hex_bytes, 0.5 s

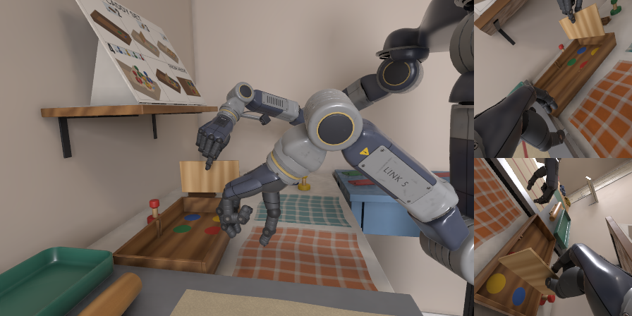R -81 145 740, -38 92 1, -23 -9 -97, 0, tips 15 39 124, 17 56 126, 6 46 62, -10 43 55, -22 42 51. L 14 209 444, -9 99 6, 86 10 -50, 41, tips 15 -19 124, 23 -75 125, 6 -75 125, -10 -40 66, -22 -39 60. Base. Camera 1114, -1 17 99, 100 3 0

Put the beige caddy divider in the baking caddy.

807C9B97A7F47DF802FFF8008008008008008008008008008008008008008008007FC80180180080080091C800800800800800800800800800800800800800800800800800800
